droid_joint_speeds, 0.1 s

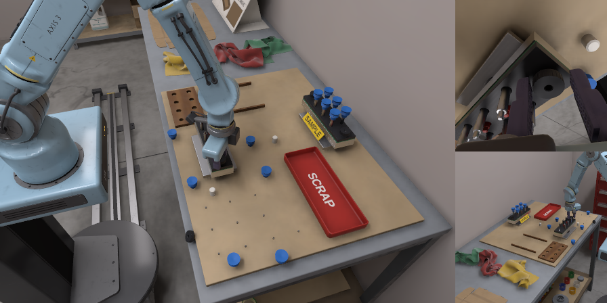R joints 8 39 -4 119 1 26 11, 495 -86 95, 0 0 -100, -58 -81 0, 36. Torso joints 530. Base. Camera 368 -617 683, 18 66 -73, 96 -27 -2

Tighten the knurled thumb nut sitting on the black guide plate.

[0.39, -0.05, 0.51, 0.14, -0.84, -0.08, -1.42, 0.50, 0.000, 0.000, 0.000, 0.00]
